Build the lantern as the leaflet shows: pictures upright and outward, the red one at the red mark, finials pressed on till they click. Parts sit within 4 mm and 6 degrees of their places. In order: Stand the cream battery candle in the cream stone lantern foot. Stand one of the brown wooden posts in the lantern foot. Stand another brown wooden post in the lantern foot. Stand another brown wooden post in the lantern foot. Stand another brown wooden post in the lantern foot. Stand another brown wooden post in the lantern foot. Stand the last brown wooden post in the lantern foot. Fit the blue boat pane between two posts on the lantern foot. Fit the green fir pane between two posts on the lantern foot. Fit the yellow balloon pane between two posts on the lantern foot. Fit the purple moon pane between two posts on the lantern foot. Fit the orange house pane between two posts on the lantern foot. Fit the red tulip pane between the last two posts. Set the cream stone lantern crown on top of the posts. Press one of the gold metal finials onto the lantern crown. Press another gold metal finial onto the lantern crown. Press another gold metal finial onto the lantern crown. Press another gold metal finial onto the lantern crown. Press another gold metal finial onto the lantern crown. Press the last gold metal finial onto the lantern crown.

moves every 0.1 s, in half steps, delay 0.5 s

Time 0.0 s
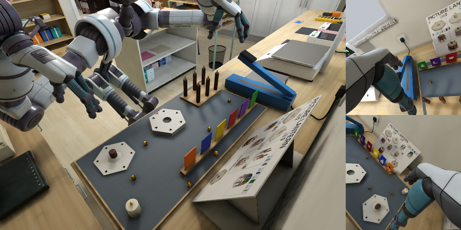C541 R425577356500600500590500457119t521487652i530630654m506630655e340612392 L554575462500600500410500543119t521514652i530370654m506370654e558583567

hold
L500502500
R500502500
Re497498504 Le499496504
Re495496507 Le497492506
Re494492509 L500500500e496490509
Re494494511 Le496490509
Re494494511 Le496488511
Re493492513 Le496486511
Re493492515 L500502500e493484513
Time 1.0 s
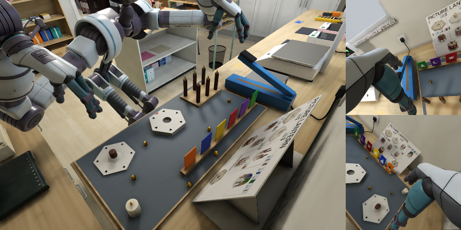C541 R425577356500600500590500457119t521487652i530630654m506630655e339612393 L554575462500600500410500544119t521514652i530370654m506370654e557582567

R500502500e493490517 Le493484515
Re493490517 Le493482515
Re493490517 Le493482515
Re495490517 Le493480513
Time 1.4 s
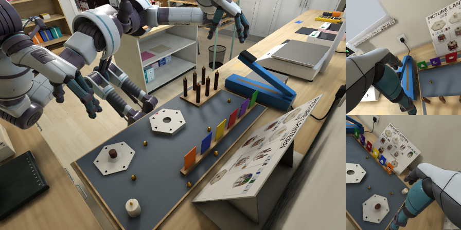C541 R425577356500600500590500457119t521487652i530630654m506630655e339611394 L554575462500600500410500544119t521514652i530370654m506370654e557580569

Re495488517 Le493480513
Re495488517 Le493480513
Re495488517 Le493480513
Re495488517 Le493480513
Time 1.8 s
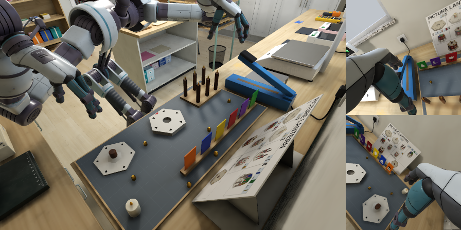C541 R425577356500600500590500457119t521487652i530630654m506630655e337608398 L554575462500600500410500543119t521514652i530370654m506370654e555576572

R500498500e497488518 Le493480513
Re496488520 Le491478513
Re497488518 L500498500e491478513
Re495490513 Le494482509
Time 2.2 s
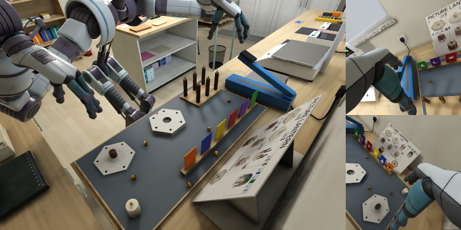C541 R425577356500600500590500457119t521487652i530630654m506630655e336606402 L554575462500600500410500544119t521514652i530370654m506370654e554572575

R500500500e498492510 Le497488507
R500498500e499494506 L500498500
hold
hold
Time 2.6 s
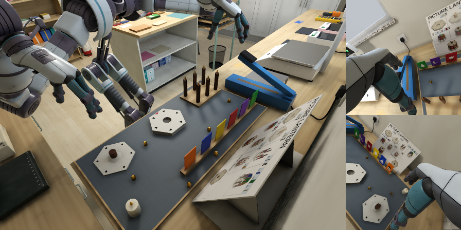C541 R425577356500600500590500457119t521487652i530630654m506630655e335603405 L554575462500600500410500544119t521514652i530370654m506370654e552567577

hold
hold
hold
hold
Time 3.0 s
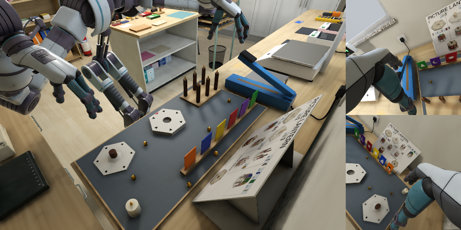C541 R425577356500600500590500457119t521487652i530630654m506630655e334602407 L554575462500600500410500544119t521514652i530370654m506370654e552565578

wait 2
R502500500 L502500502
R504500503 B500499499
R506500503 L503500505
L503498505 B500499498
R506500501500498500500 L503498505500498500500
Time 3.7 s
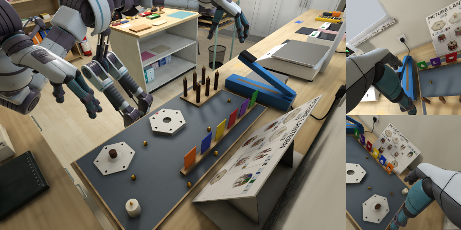C541 R425577356500600500590500457119t521487652i530630654m506630655e334602407 L554575462500600500410500544119t521514652i530370654m506370654e552565578

R507498503 L505500507 B500499498
R509498504 L505500507 B500499498
R509500504 L504500509 B499499497
R509500504 L505498507 B499498497
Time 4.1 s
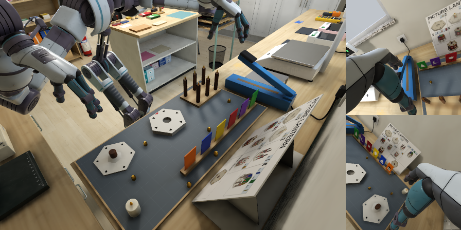C541 R425577356500600500590500456119t521487652i530630654m506630655e334602406 L554575462500600500410500544119t521514652i530370654m506370654e552565578

R509500504500498500500 L504500509500498500500 B500498497
R509498504 L506498509 B500498496
R511500504 L506502509 B500498496
R513500507 L508500514 B499498496
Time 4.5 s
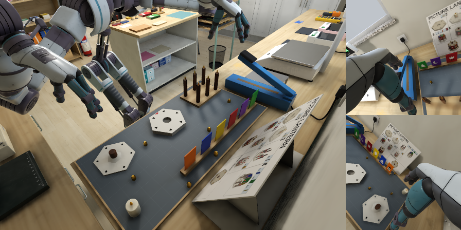C541 R425577356500600500590500457119t521487652i530630654m506630655e334602406 L554575462500600500410500543119t521514652i530370654m506370654e552566578

R513500507500498500500 L507500516500498500500 B500498496
R515500505 L507498516 B500498496
R515498505500498500500 L509500514500498500500 B500497495
R517500505500498500500 L510502512500498500500 B499497495
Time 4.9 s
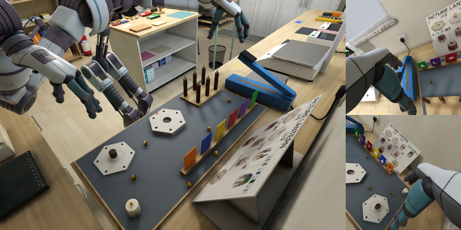C541 R425577356500600500590500457119t521487652i530630654m506630655e332601405 L554575462500600500410500544119t521514652i530370654m506370654e552566578

R517500507500498498500 L509502514 B499497495
R517500507500498498500 L509498516500498500500 B499497495
R519498508500498500500 L511498518500498500500 B499497494
R519500508500498500500 L513500519500496500500e502492519 B500497494
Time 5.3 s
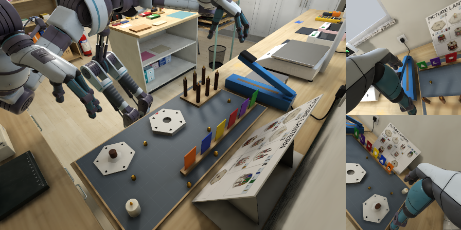C541 R425577356500600500590500456119t521487652i530630654m506630655e330600405 L554575462500600500410500544119t521514652i530370654m506370654e552566578

R519500508500498500500 L511500518 B500497494
R521502508500496500500 L513498519 B500497494
R523500509 L511502518500498500500 B499497494
R521500508 L512500521 B499497494
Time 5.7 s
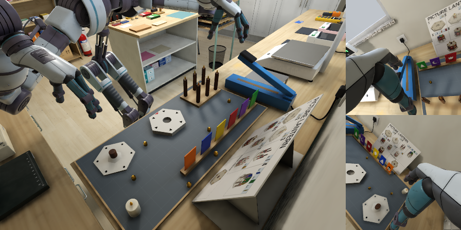C541 R425577356500600500590500456119t521487652i530630654m506630655e328599404 L554575462500600500410500544119t521514652i530370654m506370654e551567578

R521500508500498498500 L512500521500496500500 B499496493
R523500509 L512498521 B499496493
R523500509500496500500 L512500521 B499496493
R525500509 L514500523500498500500 B500496493
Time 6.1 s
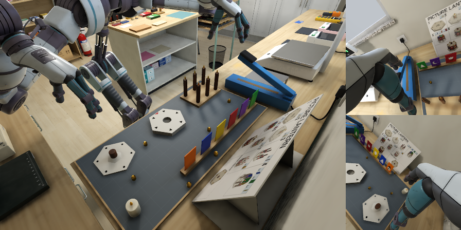C541 R425577356500600500590500457119t521487652i530630654m506630655e325597402 L554575462500600500410500544119t521514652i530370654m506370654e552566578

R526498511500496500500 L515500525500496500500 B500496492
R526498511 L514500523 B499496492
R524500511500496500500 L514500523502496500500 B499496492
R524500511 L512500523 B499496492
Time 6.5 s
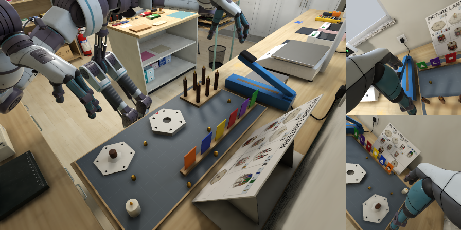C541 R425577356500600500590500456119t521487652i530630654m506630655e322595401 L554575462500600500410500544119t521514652i530370654m506370654e551566578

R524500511500496498500 L514498523500496500500 B499496492
R527500509 L515502525 B499496492
R526500511500498500500 L517500528500496500500e501494529 B499495492
R528500512500498500500 L515500525 B500495492
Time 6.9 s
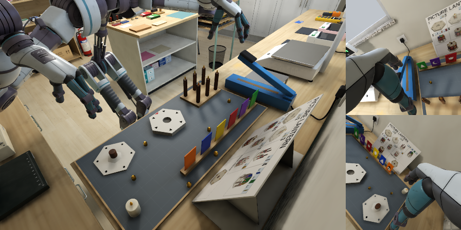C541 R425577356500600500590500456119t521487652i530630654m506630655e318591399 L554575462500600500410500544119t521514652i530370654m506370654e551567578

R526500511500496500500 L516498523500496500500 B499495492
R527502509500496498500 L516502523 B499496492
R529500510 L515500525500496500500 B499496492
R528498512500496500500 L515498527 B500496491
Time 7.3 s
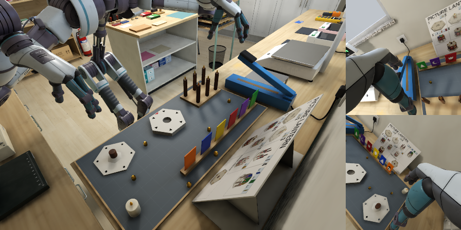C541 R424577356500600500590500456119t521487652i530630654m506630655e314588397 L554575462500600500410500544119t521514652i530370654m506370654e551567578

R528498512500496500500 L515500527500496500500 B499495491
R529500510500496500500 L515502525 B499495491
R526502511 L515500525 B499495492
R526500511500496498500 L515498525500496500500 B499496492
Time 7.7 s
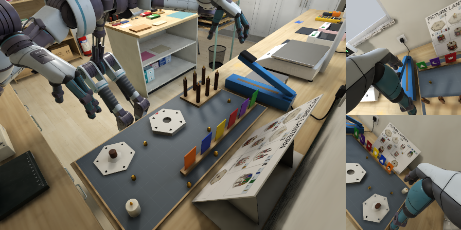C541 R424577356500600500590500456119t521487652i530630654m506630655e311584395 L554575462500600500410500544119t521514652i530370654m506370654e550567578

R528498512 L517500526 B499496492
R528500512500496500500 L517500528500496500500 B499495491
R528500512500496500500 L517500528e501492529 B500495491
R528500512 L513500525500496500500 B499495491
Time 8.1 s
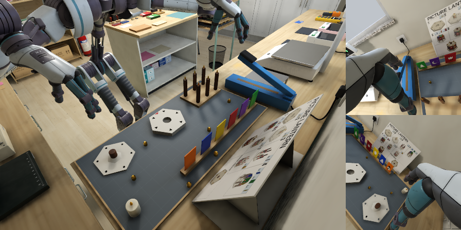C541 R424577355500600500590501456119t521487652i530630654m506630655e306579393 L554575461500600500410500544119t521514652i530370654m506370654e549567578

R529502510500498498500 L514500523 B499496492
R528498512500496498500 L515500525500496500500 B499496492
R526500513500496500500 L515500527 B500496492
R528500512 L517502528502496500500 B499495492
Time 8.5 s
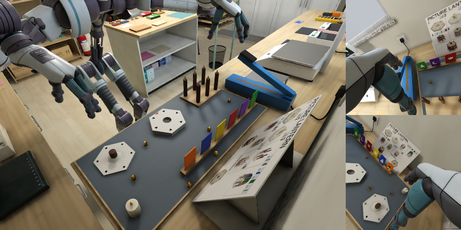C541 R424577356499600500590501456119t521487652i530630654m506630655e303575392 L554575462500600500410500544119t521514652i530370654m506370654e549567578

R529500510500496500500 L515500525 B499495492
R527500509 L514500523500496500500 B499495492
R524500511500496498500 L514498523 B499496492
R526498511 L515500525500496500500 B499496492
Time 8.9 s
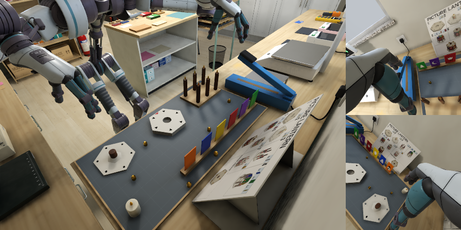C541 R424577356500600500590500456119t521487652i530630654m506630655e298565390 L554575461500600500410500544119t521514652i530370654m506370654e548566578

R526498511500496498500 L515500525 B499496492
R524498511e504396503 L516500523500496500500 B500496492
R523502509500498500500e506404503 L514500521 B500496492
R523500507e510416502 L514500521500498500500 B499496492
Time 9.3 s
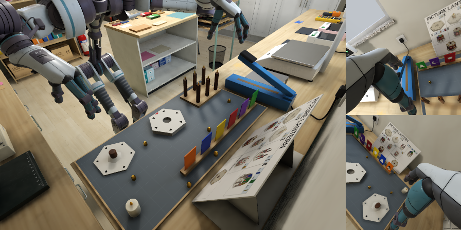C541 R424577355499600500590501456119t521487652i530630654m506630655e294555389 L553575461500600500410500544119t521514652i530370654m506370654e548566578

R525502509500498498500e516432501 L514500523500498500500 B499496493
R522500510500496498500 L512502523500496500500 B499496493
R522500510 L510500520 B500496493
R523498507 L513496519500498500500 B499497493
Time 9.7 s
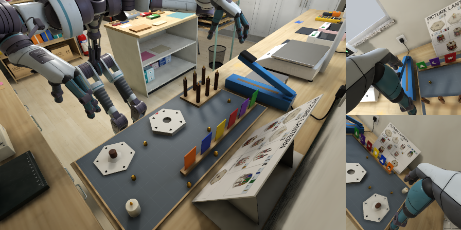C541 R423577355500600500590500456119t521486652i530630654m506630655e289532390 L554575461500600500410500544119t521514652i530370654m506370654e547566578

R521502506500498500500 L513500519500498500500 B499497494
R521500508500496500500 L512502521e497492524 B499497494
R520498510 L510500520500498500500 B500496494
R519498508 L511498518500496500500 B500497494
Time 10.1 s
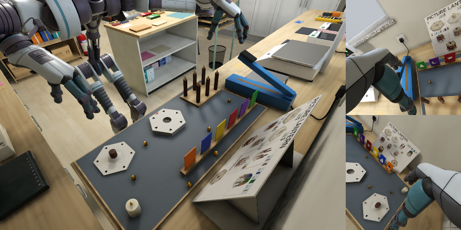C541 R423577356500600500590500456119t521486652i530630654m506630655e288519391 L553575461500600500410500544119t521514652i530370654m506370654e546566578

R519500506500498498500 L511500516 B500497494
R519502506 L511500516 B499497495
R519500508500498500500 L511500516500498500500 B499497495
R517498507500498500500 L509500516 B499497495
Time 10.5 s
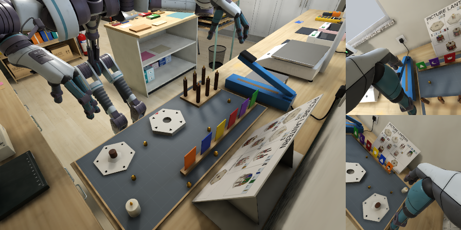C541 R423577356500600500590500456119t521486652i530630654m506630655e288514391 L553575461500600500411500545119t521514652i530370654m506370654e545565578

R515500507500498500500 L509500516500498500500 B500497495
R513502505500498500500 L509502514 B500497495
R513502505500498500500 L508500512500498500500 B500498496
R513498505 L508500510 B499498496
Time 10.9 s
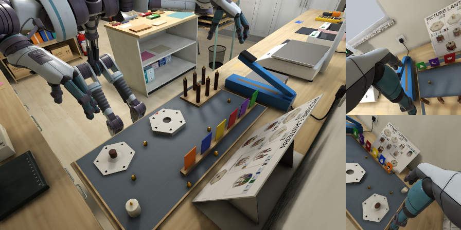C541 R424577355500600500590500456119t521486652i530630654m506630655e289509391 L553575461500600500410500544119t521514652i530370654m506370654e544565579

R513498507500498500500 L508498512500498500500 B499498496
R511500506 L508500514 B500498496
R509502504 L504500511500498500500 B500498497
R512500502 L507502507 B500498497
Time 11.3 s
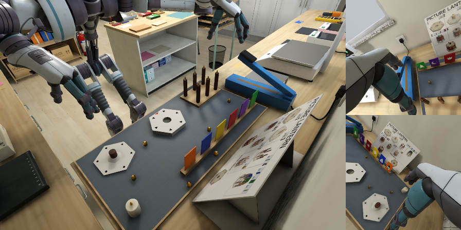C541 R423577355500600500590500456119t521486652i530630654m506630655e289504391 L553575460500600500410500545119t521514652i530370654m506370654e543564579

R512500502500498500500 L505502505 B500499497
R507498503 L505500507 B500499497
R507500503 L504498509
R506500503 L505500507500498500500 B499499498
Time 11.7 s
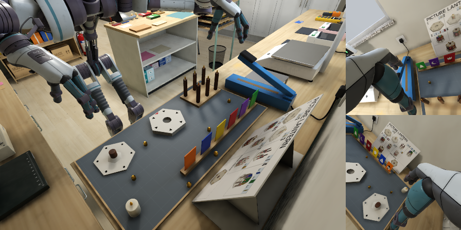C541 R423577355500600500590500456119t521486652i530630654m506630655e289502390 L553575461500600500410500544119t521514652i530370654m506370654e543564579

R504500501 L503500505
R504500501 L501500504 B500499498
R504500501
R504500501500498500500 L502500502
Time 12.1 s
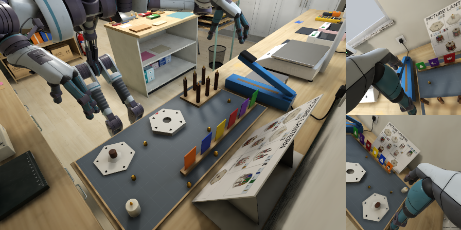C541 R423577355500600500590500456119t521486652i530630654m506630655e290500390 L553575460500600500411500545119t521514652i530370654m506370654e543564579

hold
hold
hold
hold
